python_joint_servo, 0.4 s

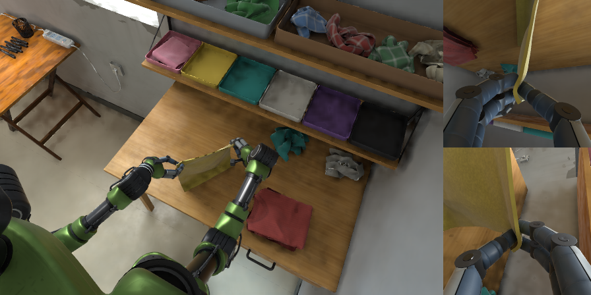R joints 1 24 80 23 -94 -51, 698 -81 992, 48 76 -43, 31 31 90, 0, tips 0 -6 146, 12 6 148, -12 5 147. L joints -25 -18 127 -38 -59 -76, 497 70 995, 64 -45 -63, 58 82 0, 0, tips 0 7 146, 12 -6 147, -12 -5 148. Torso joints 687. Base. Camera 123 -305 2017, 45 22 -86, 46 -89 1
right.servo_j([0.015, 0.426, 1.399, 0.397, -1.640, -0.895])
right.gripper.move(0.000)
right.move_thumb(0.000, -0.006, 0.146)
right.move_index(0.012, 0.006, 0.148)
right.move_middle(-0.012, 0.005, 0.147)
left.servo_j([-0.436, -0.313, 2.214, -0.657, -1.038, -1.327])
left.gripper.move(0.000)
left.move_thumb(0.000, 0.007, 0.146)
left.move_index(0.012, -0.006, 0.147)
left.move_middle(-0.012, -0.005, 0.148)
torso.move(0.687)
base.move(0.000, 0.000, 0.000)

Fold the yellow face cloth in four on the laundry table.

right.servo_j([-0.049, 0.490, 1.227, 0.351, -1.534, -0.878])
right.move_thumb(0.000, 0.012, 0.137)
right.move_index(0.012, -0.009, 0.141)
right.move_middle(-0.012, -0.008, 0.141)
left.servo_j([-0.313, -0.295, 2.118, -0.586, -0.923, -1.405])
left.move_thumb(0.000, -0.010, 0.137)
left.move_index(0.012, 0.007, 0.141)
left.move_middle(-0.012, 0.011, 0.140)
